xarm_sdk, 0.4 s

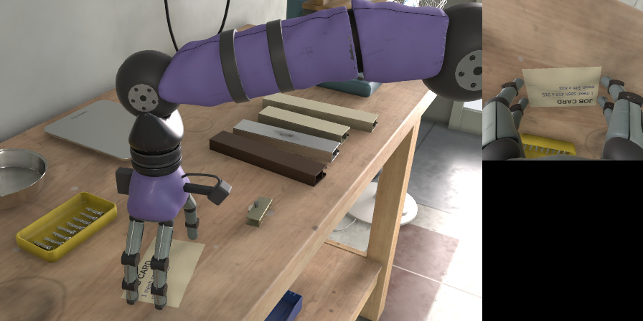R 375 -615 897, 0 0 -100, 95 32 0, 120, tips 18 -69 147, 18 68 147, -18 68 147, -18 -68 147. Camera 814 -235 1390, -74 -44 -51, -52 85 1
arm.set_servo_cartesian([375.5, -615.2, 896.6, 180.0, -0.1, 108.8])
arm.set_gripper_position(812)
arm.move_thumb(18.4, -68.5, 146.7)
arm.move_index(18.4, 67.9, 146.7)
arm.move_middle(-18.4, 67.9, 146.7)
arm.move_ring(-18.4, -67.9, 146.7)

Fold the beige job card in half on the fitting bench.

arm.set_servo_cartesian([374.8, -615.5, 887.6, 179.9, -0.1, 108.8])
arm.set_gripper_position(813)
arm.move_thumb(18.4, -68.4, 146.9)
arm.move_index(18.4, 68.3, 146.5)
arm.move_middle(-18.4, 68.3, 146.5)
arm.move_ring(-18.4, -68.3, 146.6)
